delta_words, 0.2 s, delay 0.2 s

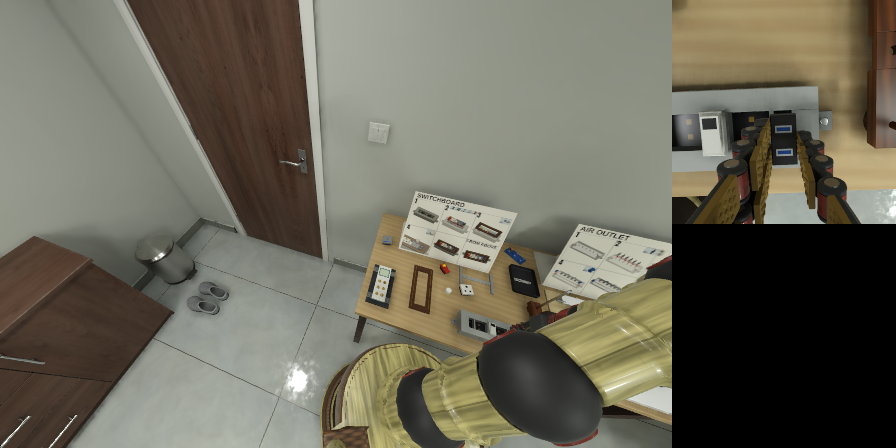R 658 875 206, 4 99 11, 94 0 -33, 22. Base. Camera 1743, 0 77 64, 100 0 0

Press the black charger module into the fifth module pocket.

R left 1 down 2 away 1 tipaway 0 close 11 B500500500
